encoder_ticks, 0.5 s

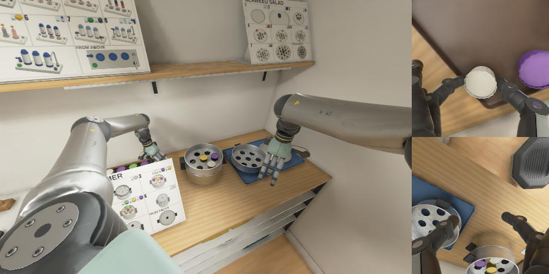R joints 117 -15 -133 55 -61 49 -18, 625 61 239, 0 0 -100, -100 -2 0, 65, tips 0 -42 145, 23 102 129, 0 40 147, -23 102 129. L joints 92 71 -122 53 -65 28 0, 447 670 37, 4 -17 -98, -24 96 -17, 42, tips 0 31 145, 23 -88 140, 0 -29 146, -23 -89 139. Torso joints 803. Base. Head 36 35. Camera 127 56 686, 66 47 -58, 58 -81 0
3381,1879,540,2677,1354,2600,1841,65,0,-42,145,23,102,129,0,40,147,-23,102,129,3094,2857,655,2652,1310,2369,2047,42,0,31,145,23,-88,140,0,-29,146,-23,-89,139,803,0,0,2048,2453,2451

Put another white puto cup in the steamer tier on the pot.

3381,1880,541,2678,1354,2599,1842,65,0,-42,145,23,102,130,0,41,147,-23,102,130,3128,2868,659,2664,1275,2353,2037,28,0,27,144,23,-91,138,0,-23,145,-23,-88,140,803,0,0,2048,2452,2452
